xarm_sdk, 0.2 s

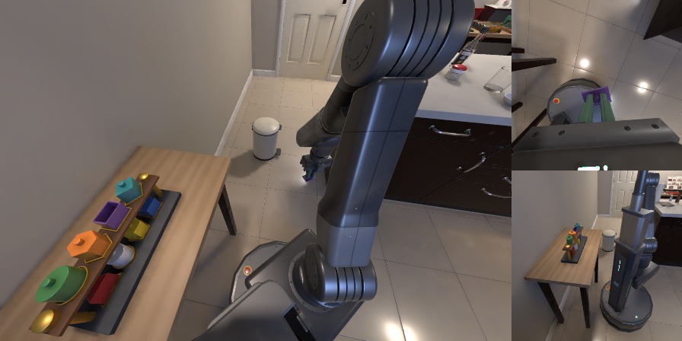R 331 285 732, 0 0 -100, 92 -39 0, 12. Base. Head 54 52. Camera -126 62 1349, 35 50 -79, 81 -58 0
arm.set_servo_cartesian([331.0, 285.4, 732.0, 179.9, 0.0, 67.0])
arm.set_gripper_position(95)
base.move(0.0, 0.0, 0.0)
head.move(54.5, 52.4)

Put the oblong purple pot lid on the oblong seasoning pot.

arm.set_servo_cartesian([330.7, 285.3, 791.7, 179.9, 0.1, 67.0])
arm.set_gripper_position(2)
